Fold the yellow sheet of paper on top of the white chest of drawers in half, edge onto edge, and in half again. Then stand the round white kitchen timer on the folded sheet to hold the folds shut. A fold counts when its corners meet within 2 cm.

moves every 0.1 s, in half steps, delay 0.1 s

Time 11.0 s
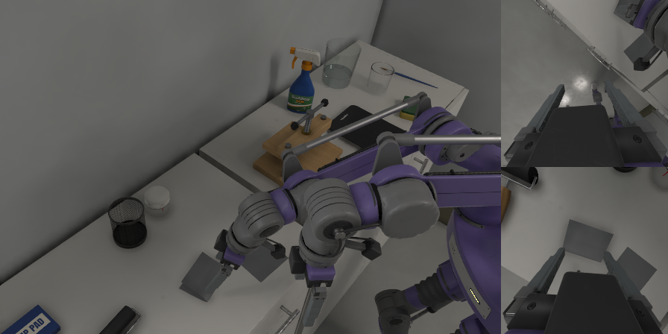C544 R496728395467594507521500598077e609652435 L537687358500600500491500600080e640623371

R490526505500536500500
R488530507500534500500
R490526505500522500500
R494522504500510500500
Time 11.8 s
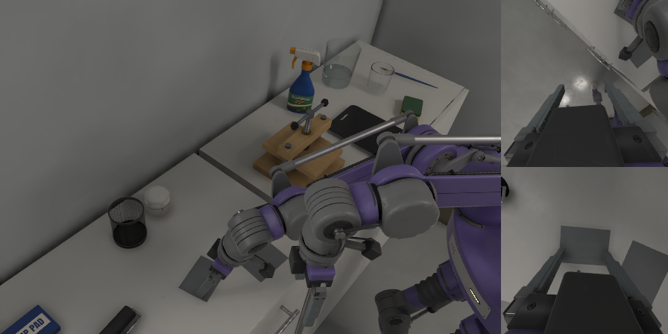C544 R494737397470594515545500589077e605662432 L537687358500600500491500600080e640623371

R500506500500500500490
R498506500500500500490
R498506500500500500490
R500506500500500500490
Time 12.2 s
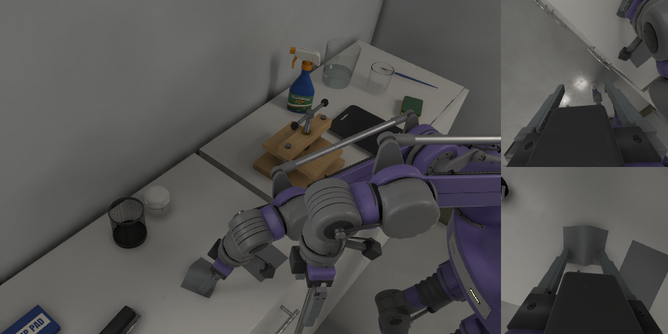C544 R494737397469594515545500589058e605661432 L537687358500600500491500600080e640623371

hold
hold
hold
hold
R498498498500500500490
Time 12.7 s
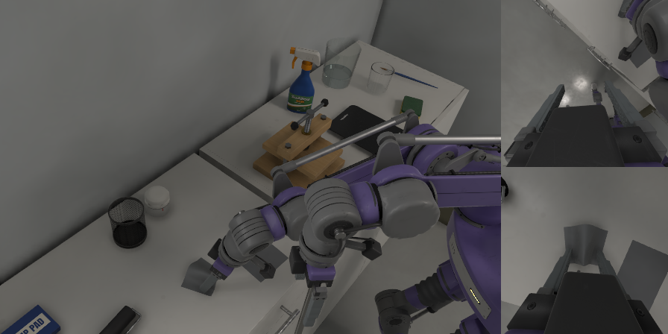C544 R494737397469594515545500589048e605661433 L537687358500600500491500600080e640623371

R498490498500500500490
R500486500500500500490
R502486500500500500490
R500488500500500500490
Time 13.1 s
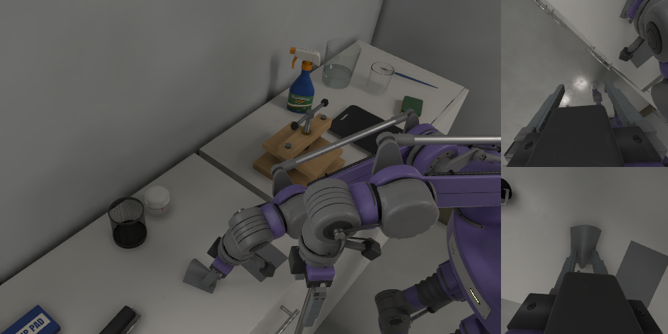C544 R494735397469594515545500589028e605661433 L537687358500600500491500600080e640623371

R500488500500500500490
R500490500500500500490
R500492500500500500491
R500496500500500500491
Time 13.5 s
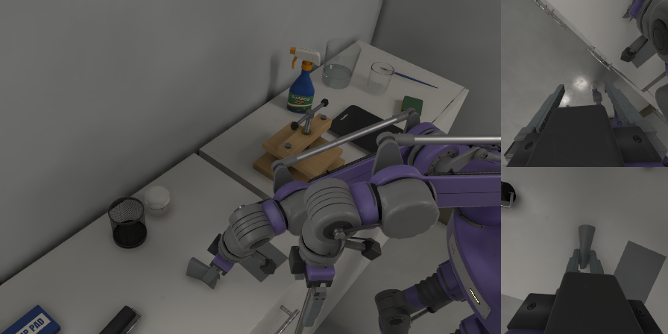C544 R494732397469594515545500589013e606660433 L537687358500600500491500600080e640623371

R500498500500500500495
hold
hold
hold
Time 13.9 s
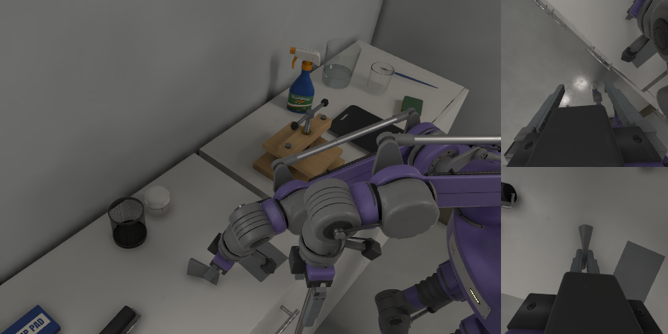C544 R494732397469594515545500589002e606660433 L537687358500600500491500600080e640623371

hold
hold
R496496496479500511500
R492490494455500523500
R494488496443500527500
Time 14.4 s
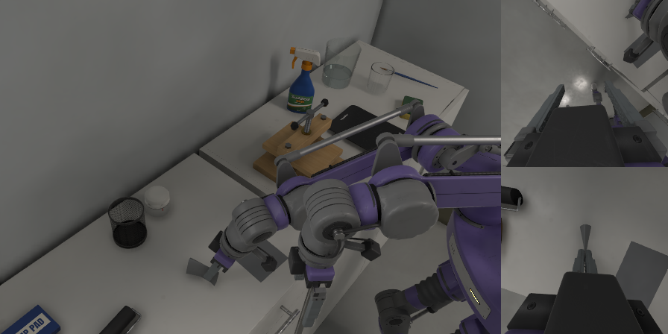C544 R493732396464593505545512589002e607656435 L537687358500600500491500600080e640623371

R494492492442498529500
R491494490440498529500
R492494492440500529500
R492496494442500529500
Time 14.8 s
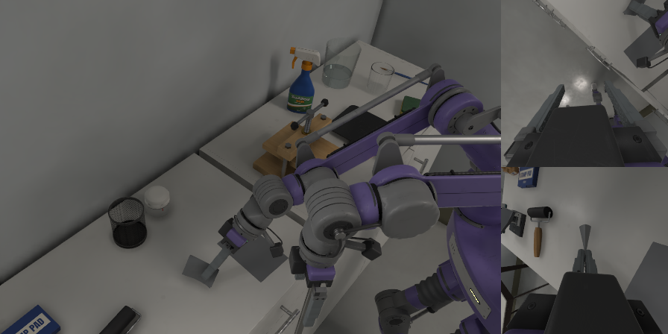C544 R491730394445577466536558573002e614641445 L537687358500600500491500600080e640623371

R492496494447500527500
R494496494455500523500
R494498496463500518540
R496498498478500509540
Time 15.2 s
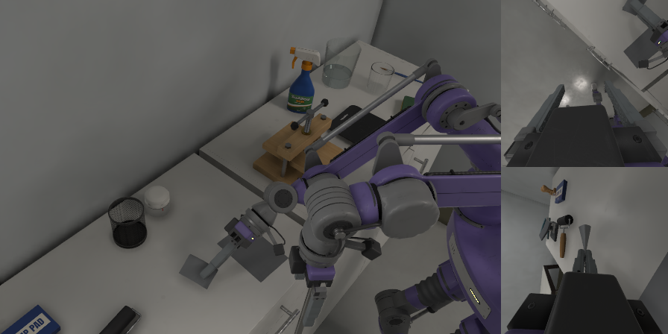C544 R490729393433548443523586546002e613641450 L537687358500600500491500600080e640623371

R500500498492500502540
R502500498500500500537
hold
hold
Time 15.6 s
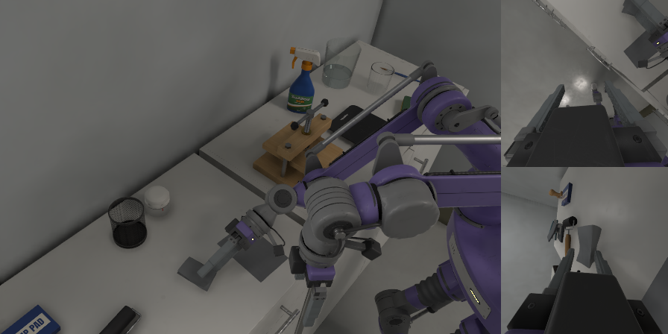C544 R490729393432543441521589541042e611643450 L537687358500600500491500600080e640623371

hold
hold
R500500500502500500512
R500500500516498491500
R500504500535498482514
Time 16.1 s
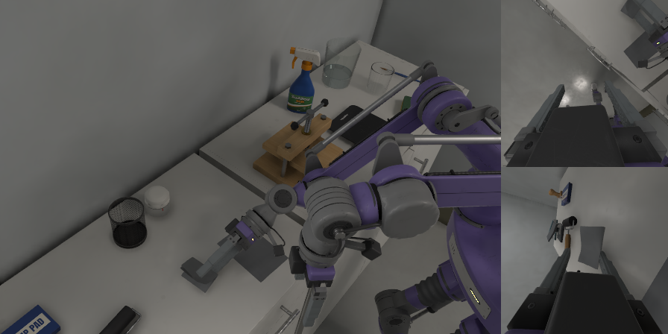C544 R490729393432543441521589541058e611643450 L537687358500600500491500600080e640623371

R500504502547500475500
R505508510553500473510
R505506514555502473500
R505506516553502473500
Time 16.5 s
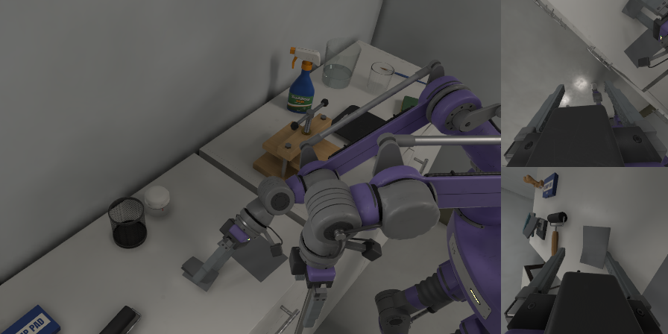C544 R490729392441569458532568566078e614641447 L537687358500600500491500600080e640623371

R505504512551500473500
R505498510551500475500
R502468508549496479500
R502440504543492486500
